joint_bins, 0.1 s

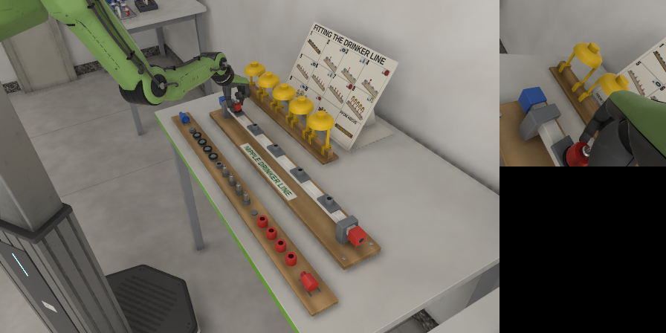R joints 15 7 67 -45 8, 566 -240 98, 0 -4 -100, 99 -15 0, 19, tips 15 23 124, 15 71 125, 6 44 74, -10 40 66. Torso joints 937. Base. Camera -457 -821 786, 68 37 -63, 43 -90 -7

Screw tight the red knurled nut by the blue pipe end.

127 127 129 130 115 52 128 128 128 128 128 128 128 128 128 128 128 128 128 128 128 128
